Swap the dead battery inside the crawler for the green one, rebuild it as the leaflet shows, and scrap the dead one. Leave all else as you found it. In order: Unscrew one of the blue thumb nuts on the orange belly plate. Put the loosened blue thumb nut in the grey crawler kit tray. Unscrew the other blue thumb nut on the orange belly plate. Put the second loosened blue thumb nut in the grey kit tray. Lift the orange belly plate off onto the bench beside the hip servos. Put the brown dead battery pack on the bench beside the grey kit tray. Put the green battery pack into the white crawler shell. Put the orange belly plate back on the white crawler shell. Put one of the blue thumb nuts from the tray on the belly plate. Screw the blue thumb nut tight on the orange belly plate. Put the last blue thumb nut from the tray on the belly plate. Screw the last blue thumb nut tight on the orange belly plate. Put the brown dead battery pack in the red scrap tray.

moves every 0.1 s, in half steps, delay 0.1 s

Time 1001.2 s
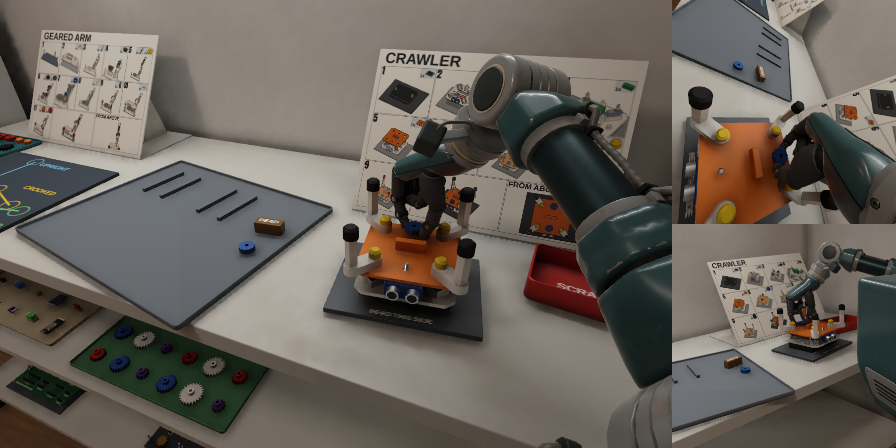C531 R527575369501600499449501586010t514528624i516563625m507544570r490540562l479539556e548547273

R497502499502602499500t503517496m500500497r500500497l500500498
R497502499500602500500t504516496m500500497r500500497l500500498
R497502499500606500500
R496502500500610500500m500500497r500501498l500501498
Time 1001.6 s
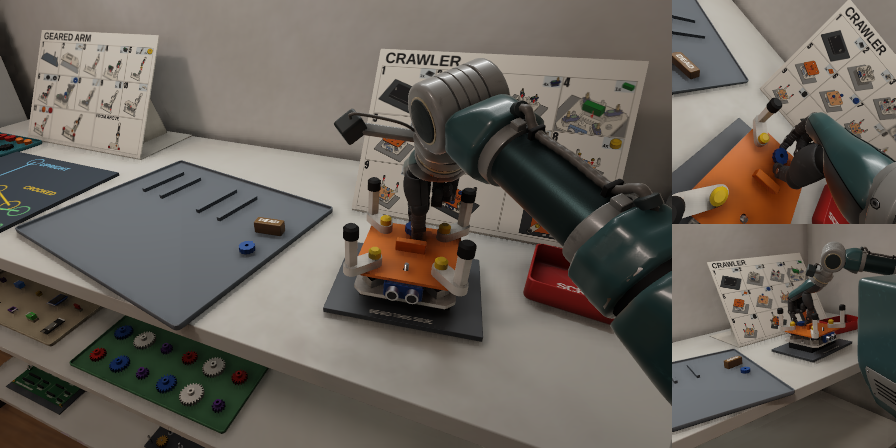C531 R527575369501600499518501598010t513528624i515563625m507544567r491540559l479540553e550542268

R496502500500618500500
R495502498500624500500
R495502498500626500500m500501498r499501499l500501499e446470592
R495502498499612498500e447448577
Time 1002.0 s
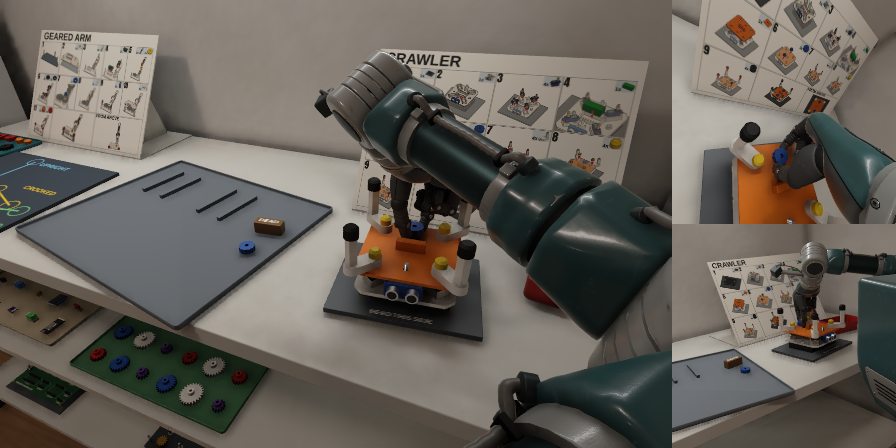C531 R527575368499600500585500553010t513529624i515564625m507544564r491541558l479541552e545539279

R495502498499568496500e463454547
R497502497497526499500t505516496r500501499
R497502497498506501500
hold
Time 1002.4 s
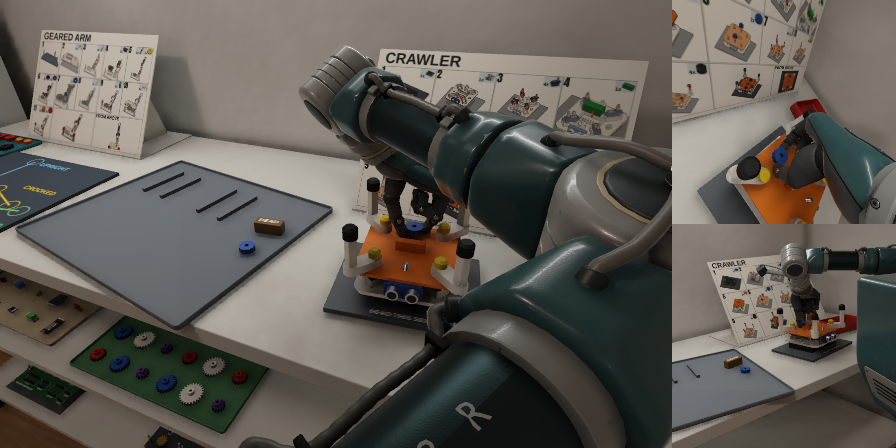C531 R527575368500600500599499514011t514529624i515564625m507545563r490542556l478542551e538531289

hold
R496500500497486499500t503511497i501490497r500501500e503488492
R496500500497468499500t501502500i501498500r500501500e512474476
R496498501498432501500t500499500i500501500r500499500
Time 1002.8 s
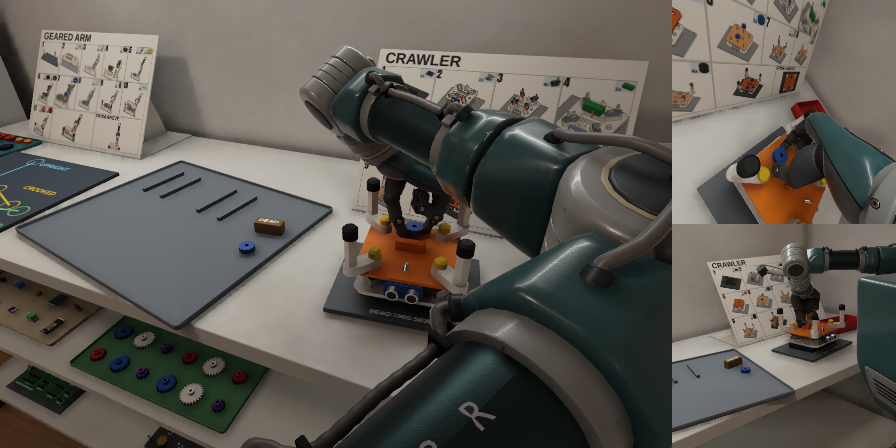C531 R527575368501600500598499520011t515529624i515564625m507545563r490542556l478542551e538530289

R496498501498398501500t499498500i500501500r500499500
R498496501498380501500t499498500i500501500
R498496501500378500500t499497500i500502500
R496496501500386500500t499497500i500503500
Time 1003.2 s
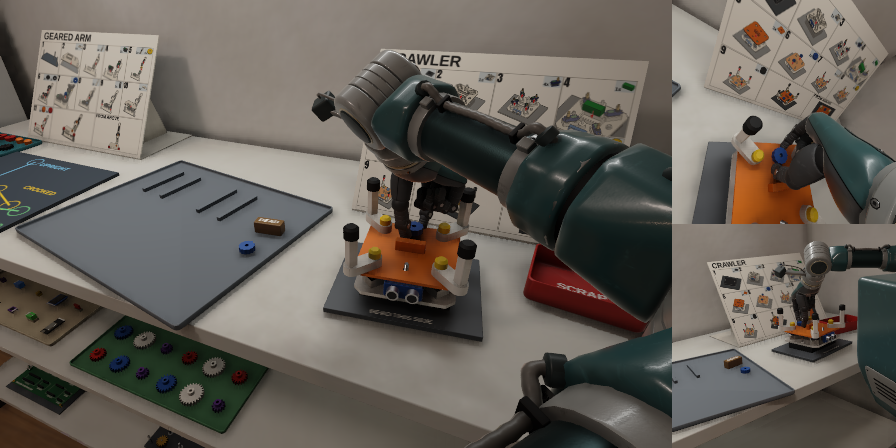C531 R527574368501600499562501578015t515526624i515567626m507545563r490542556l478542551e546530276

R496498501501394502500m500500501
R496498501501398502500t500499500m500499505r500498503l501498503
R499498503501400502500m500498507r500499506l501498505
R499498503501402502500m499498508l501498505
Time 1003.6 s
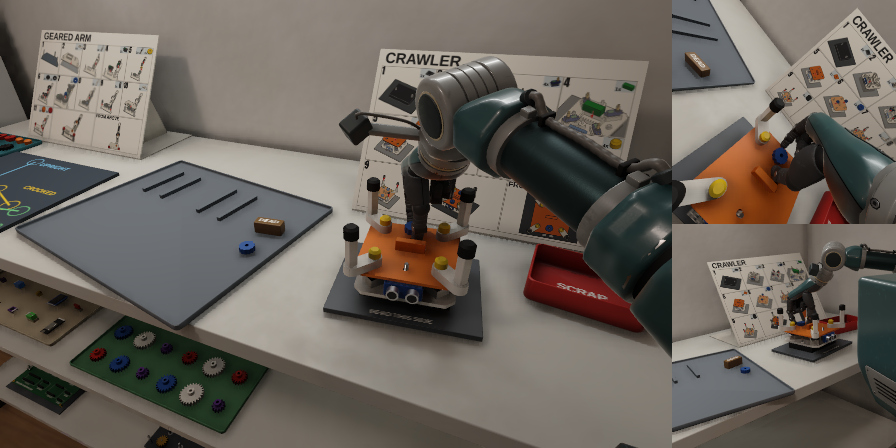C531 R526574369501600499492501600018t514524624i515569626m507544566r490540558l479540553e550537267

R496500501500400500500m499500506r500500503l500499502
R496502500500398500500t501500500r500500502l500500502e474548564
R496504500500414500500r500500502l500500502
R496504500501450502500m500500502
